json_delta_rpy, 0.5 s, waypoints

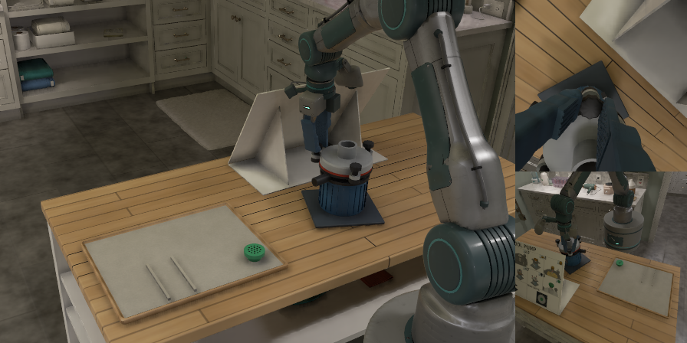R 627 -66 167, 7 -12 -99, 50 -86 14, 24. Camera -510 624 805, 80 -37 -48, -41 -91 2

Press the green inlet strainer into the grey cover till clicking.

{"arm": {"position": {"x": 2.2, "y": -2.2, "z": -2.2}, "rotation": {"roll": 0.0, "pitch": 0.1, "yaw": -0.5}, "grip": 0.43}}
